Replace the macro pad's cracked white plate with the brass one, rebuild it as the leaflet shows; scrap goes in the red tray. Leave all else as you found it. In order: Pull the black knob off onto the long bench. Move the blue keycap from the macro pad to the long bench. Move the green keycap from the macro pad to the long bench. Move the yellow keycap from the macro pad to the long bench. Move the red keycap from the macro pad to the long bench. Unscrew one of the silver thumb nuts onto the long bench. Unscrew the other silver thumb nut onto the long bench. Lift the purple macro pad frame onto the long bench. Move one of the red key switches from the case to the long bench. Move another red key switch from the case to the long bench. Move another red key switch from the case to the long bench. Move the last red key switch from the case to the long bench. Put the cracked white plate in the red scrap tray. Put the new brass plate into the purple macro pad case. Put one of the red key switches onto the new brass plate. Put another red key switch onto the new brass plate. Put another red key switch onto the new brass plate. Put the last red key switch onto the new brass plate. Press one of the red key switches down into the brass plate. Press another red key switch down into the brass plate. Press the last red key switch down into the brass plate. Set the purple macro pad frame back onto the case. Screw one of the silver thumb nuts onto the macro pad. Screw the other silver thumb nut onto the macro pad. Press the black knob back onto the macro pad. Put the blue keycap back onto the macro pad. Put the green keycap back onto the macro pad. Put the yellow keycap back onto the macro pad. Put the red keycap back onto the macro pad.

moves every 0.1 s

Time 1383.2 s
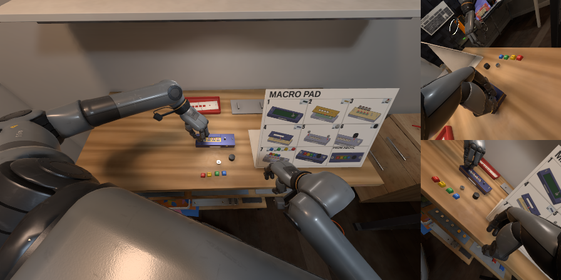C556 R554636303500600501478499597031t517523623i526571625m506571625r487540567e598605202 L486639350498600503410497544007t516466623i525442624m506444624r486457557e399574309 E522556

Li500502500r500500501
L500500499t500494498
Lt500493498i500503499
Lt500492498i500504499
Lt500489497i500505498m500505498r500500499
Lt501488496
L500500499501501500500i500505498
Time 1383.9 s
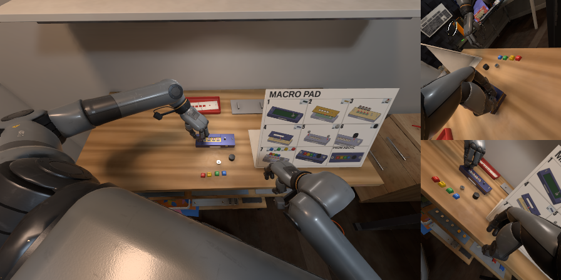C556 R554636303500600501478499597031t517523623i526571625m506571625r487540567e598605202 L486639350498600503411496545006t516466623i524443624m506444624r486457557e400574309 E522556

L500500499500503500500
L500500499500506500500
L501500500500508500500
L501500500500509500500
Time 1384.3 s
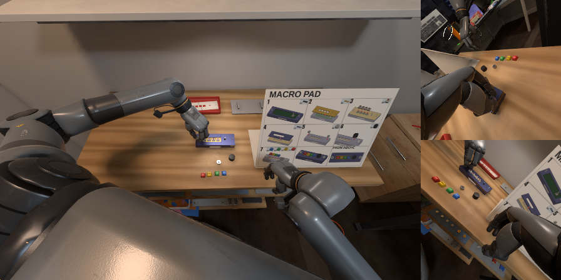C556 R554636303500600501478499597031t517523623i526571625m506571625r487540567e598605203 L486639350498600503414496551006t517465623i524442624m506444624r486457557e401575310 E522556

L500500499500509500500
L501500499500509500500t502489497i500505499m500504498
L501499500500510500500
L501499500500509500500
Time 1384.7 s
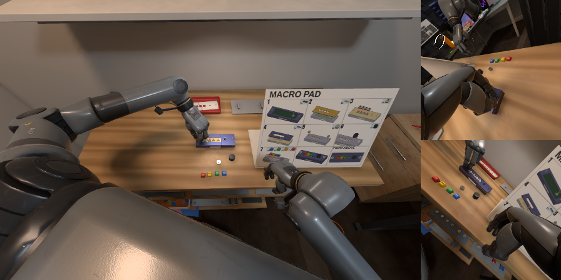C556 R554636303500600501478499597031t517523623i526571625m506571625r487540567e598605203 L485639350499600504423497564000t518461622i524446624m506447623r486457557e404576313 E522556

L501499501500508500500i500504499
L501499500500506500500t500491497m500504498
L502499500500504500500
hold
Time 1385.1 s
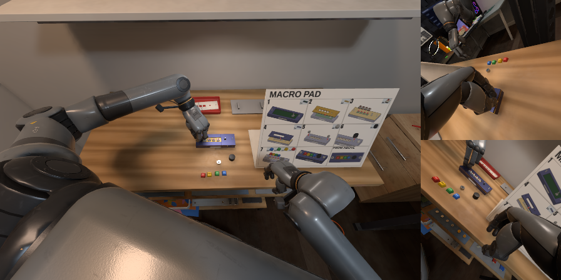C556 R554636303500600501478499597031t517523623i526571625m506571625r487540567e598605203 L485639350499600503429497570000t518460622i524446624m506447623r486457557e406577314 E522556

L501499500501501500500
Lt500491497
hold
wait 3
Lt499496498i500501499m500501499r500501502
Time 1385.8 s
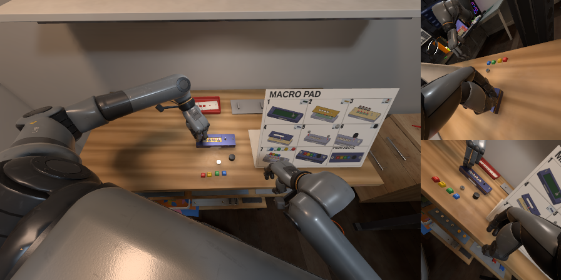C556 R554636303500600501478499597031t517523623i526571625m506571625r487540567e598605203 L485639350499600504429496570000t518460622i524446624m506447623r486457557e406577314 E522556

Lt499504501i500495501m500495501r500502506
Lt499509502i501492501m500491502r500501506
Lt499510502i501492501m500490502r500501506
Li501493500m500493501r500501505
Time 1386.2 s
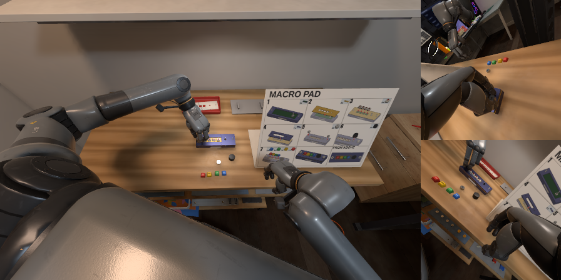C556 R554636304500600501478499597031t517523623i526571625m506571625r487540567e598605203 L486639350499600504429496570013t517468624i525438625m506438625r487459564e406577314 E522556

Lt499503500i500497500m500497500
Li500499500
L500500500500499500500i500501500
L500500500500494500500m500501500
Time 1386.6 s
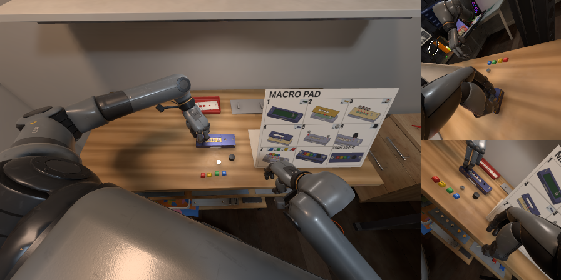C556 R554636304500600501478499597031t517523623i526571625m506571625r487540567e598605203 L486639350499600504428496569016t517469624i525437625m506437625r487460566e406577314 E522556

L500500500500488500500
L500500500500481500500
L500500499500476500500
L499500499500474500500
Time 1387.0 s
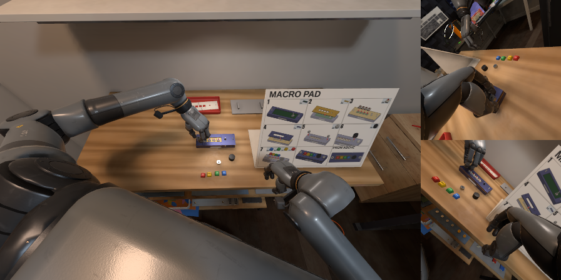C556 R554636304500600501478499597031t517523623i526571625m506571625r487540567e598605203 L486639350497600503411496545015t517469624i525437624m506437625r487460566e401575310 E522556

L500500499500473500500
L500500500500473500500
L500500499500473500500e485487487
L500500499500473499500
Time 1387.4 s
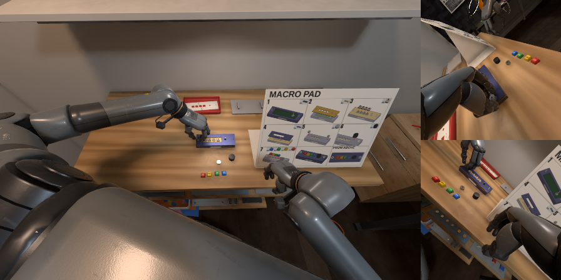C556 R554636303500600501478499597031t517523623i526571625m506571625r487540567e598605203 L487639349496600502400496506016t517469624i525437625m506437625r487460566e395571304 E522556

L501500499501474499500
L502500499501479499500
L502500498500484500500
L501500499500491500500
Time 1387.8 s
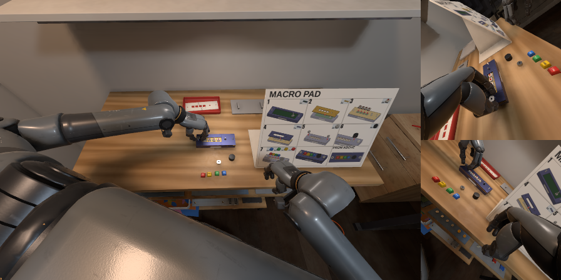C556 R554636304500600501478499597031t517523623i526571625m506571625r487540567e598605203 L488639349496600501402496479016t517469624i525437625m506437625r487460566e391570300 E522556

hold
L500500500
hold
L500499500
L499496500
L500491499
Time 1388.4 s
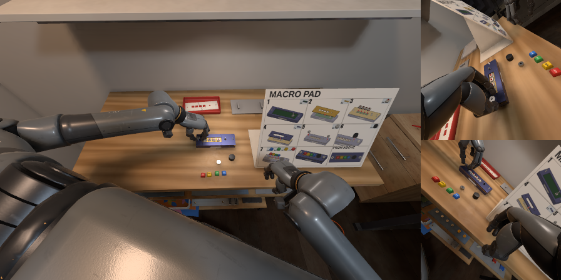C556 R554636304500600501478499597031t517523623i526571625m506571625r487540567e598605203 L488638349496600501403497477016t517469624i525437625m506437625r487460566e391569299 E522556

L502488496500499500500
L506487492500498500500m500499500
L510492488500497500500
L512498486500496500500t500501500i500499500
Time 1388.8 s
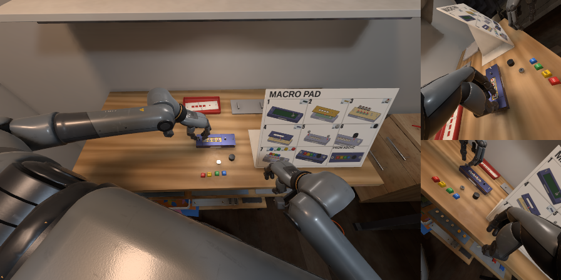C556 R554636304500600501478499597031t517523623i526571625m506571625r487540567e598605203 L490634346496600501403496474016t517469624i525437625m506437625r487460566e390568299 E522556

L513501485500495500500
L513500484500495500500m500499500
L513500484500495500500
L514500484500495500500t500501500i500499500
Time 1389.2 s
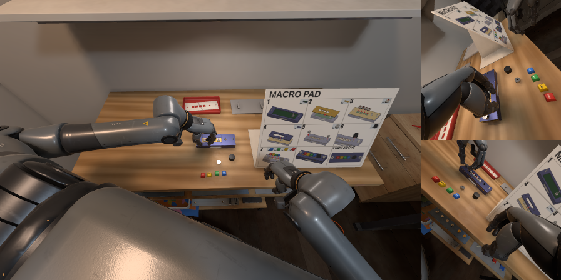C556 R554636303500600501478499597031t517523623i526571625m506571625r487540567e598605203 L495634340496600501405496468017t516470624i525436625m506436625r487460566e391574297 E522556

L515500484500495500500
L515500484500495500500m500499500
L514500484500496500500
L514500483500496500500
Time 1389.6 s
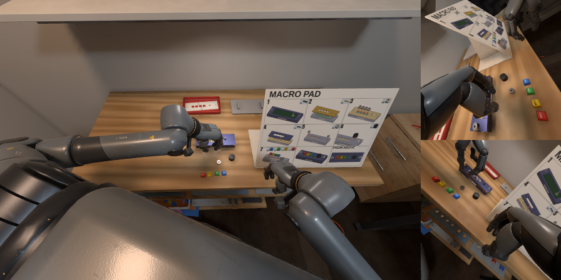C556 R554636304500600501478499597031t517523623i526571625m506571625r487540567e598605203 L503634333496600500408496460019t516471624i525435625m506435625r487460566e394582295 E522556

L514500484500495500500
L514501484500495500500t500501500i500499500
L512505486500496500500
L509509489500497500500
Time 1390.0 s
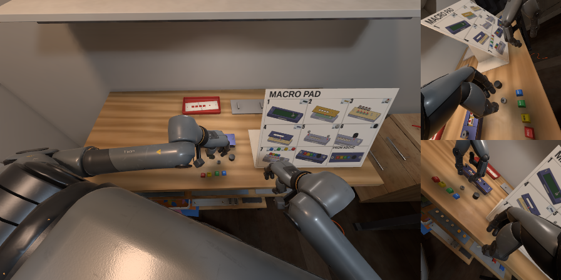C556 R554636304500600501478499597031t517523623i526571625m506571625r487540567e598605203 L508635326496600500411496454020t516472624i525435625m506435625r487460566e399591294 E522556

L504515493500498500500
L501519497
L500518499
L500515500
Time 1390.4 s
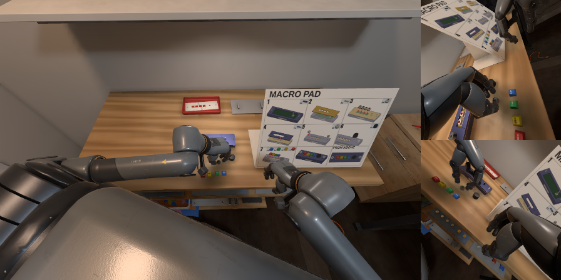C556 R554636304500600501478499597031t517523623i526571625m506571625r487540567e598605203 L510642324496600500412496453021t516472624i525434625m506435625r487460566e400594291 E522556

L500511500
L500508500
hold
L500501500
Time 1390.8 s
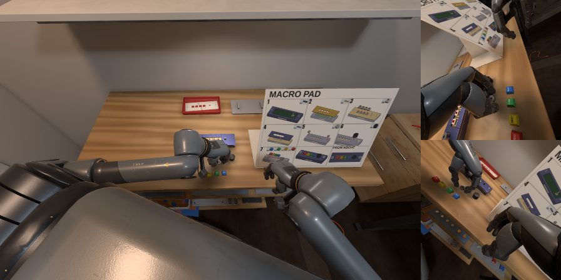C556 R554636304500600501478499597031t517523623i526571625m506571625r487540567e598605203 L510645324496600500412496453021t516472624i525434625m506435625r487460566e401595290 E522556

hold
Lt501500500
Lt501497500i500502500m500503500
Lt500495500i500505500m500505500
Lt500495500m500505500
Lt500495500i500505500m500506500
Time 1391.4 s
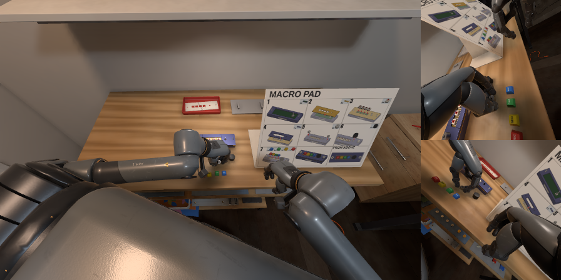C556 R554636304500600501478499597031t517523623i526571625m506571625r487540567e598605203 L510645324496600500412496453014t517469624i525438625m506439625r487460566e401595290 E522556

Lt500495500i500505500m500506500
Lt500495500i500505500m500506500
Lt500499500i500505500m500501500
Lt500496499i500501500m500502499
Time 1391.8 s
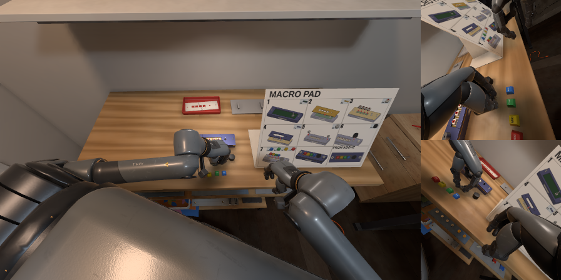C556 R554636304500600501478499597031t517523623i526571625m506571625r487540567e598605203 L510645325496600500412496453008t517467624i524442625m506443626r487460566e401595290 E522556

L500501500t501492497i500503498m500504497r500499499
Lt501489497m500505497r500500497
Lt501491497m500504498
Lr500500497
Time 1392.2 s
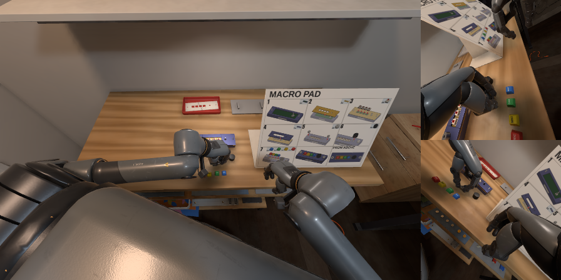C556 R554636304500600501478499597031t517523623i526571625m506571625r487540567e598605203 L510645324496600500412496453007t517466624i525442624m506443625r487460564e401595290 E522556

Lr500500497
Li500504499m500505498r500500497
Lr500500497
Lt501491498r500500497
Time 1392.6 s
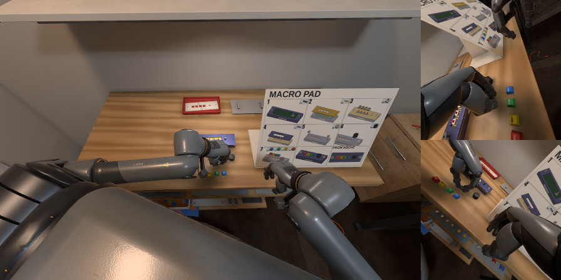C556 R554636304500600501478499597031t517523623i526571625m506571625r487540567e598605203 L510645324496600500412496453007t517466623i525442624m506443625r487460560e401595290 E522556

L500496500
L500492500r500499498
L501487502
L503484503t500491497i500505499r500499499
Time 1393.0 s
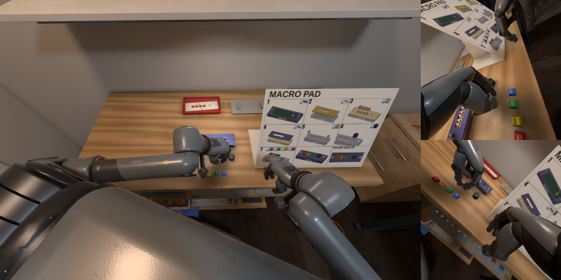C556 R554636304500600501478499597031t517523623i526571625m506571625r487540567e598605203 L510641325496600500412497453006t517465624i525442625m506443625r487459558e401595291 E522556

L503483504r500499499
L502483505
L504485508499499500500
L506488511
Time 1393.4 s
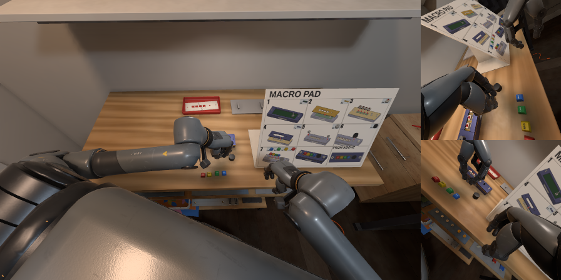C556 R554636304500600501478499597031t517523623i526571625m506571625r487540567e598605203 L512635328496600499412496452006t516466624i524442625m506443625r487458557e402593295 E522556

L508493514500498500500
L509498515500497500500
L510500515500496500500
L510500515501496500500
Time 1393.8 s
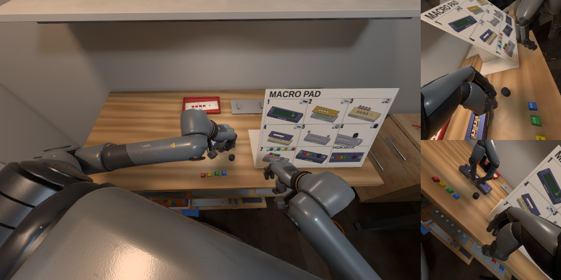C556 R554636304500600501478499597031t517523623i526571625m506571625r487540567e598605203 L516634334496600499415496448006t516466624i524442625m506443625r487458557e406595299 E522556

L510499515501497500500
L510499515500497500500
L509499515500496500500
L509500515500496500500
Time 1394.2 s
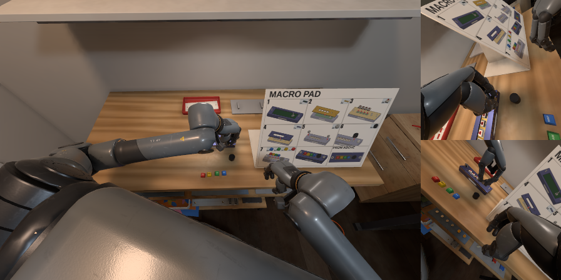C556 R554636304500600501478499597031t517523623i526571625m506571625r487540567e598605203 L519633340496600499417496444006t516466624i524442625m506443625r487458557e412597303 E522556

L509500515500497500500
L510500515501497500500
L510500516501496500500
L509500515500496500500
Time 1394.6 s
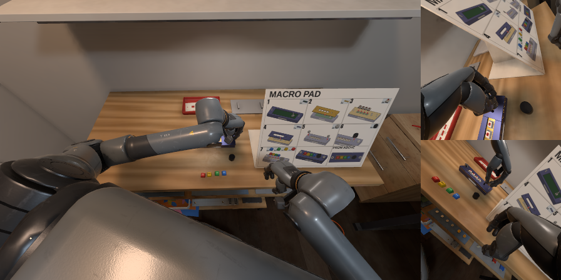C556 R554636304500600501478499597031t517523623i526571625m506571625r487540567e598605203 L523633347496600499420496440006t516466624i524442625m506443625r487458557e418599306 E522556

L506503511
L503506507
L501507503
L500505501
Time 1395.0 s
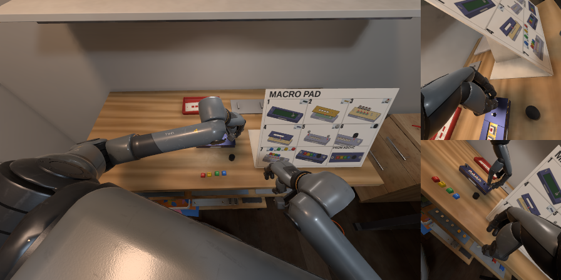C556 R554636304500600501478499597031t517523623i526571625m506571625r487540567e598605203 L525636350496600499421496439006t516466624i524442625m506443625r487458557e420599307 E522556

L500503500
hold
hold
L500500499500499500500
hold
